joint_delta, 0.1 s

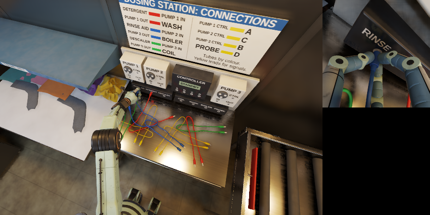R joints -29 51 77 57 -33 36, 736 291 971, 91 0 -41, 7 -98 17, 8, tips 0 -12 145, 8 6 144, -10 9 146. Torso joints 280. Base. Camera 199 -141 1909, 44 20 -88, 38 -93 -2

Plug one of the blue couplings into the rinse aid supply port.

R505514471515513480523t500528481i469481471m534477467 B500500500
